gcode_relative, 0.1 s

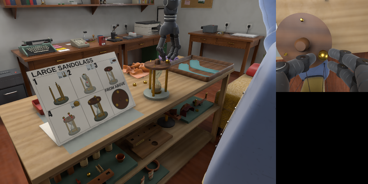R 598 -224 230, 0 0 -100, -19 -98 0, 25, tips 0 -25 177, 15 23 178, -15 23 178. Base. Camera 24 578 493, 63 -64 -44, -71 -70 -1

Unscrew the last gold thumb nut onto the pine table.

G91 G1 X0.5 Y-0.7 Z-0.2 A0.0 B0.0 C-10.7 S25.4
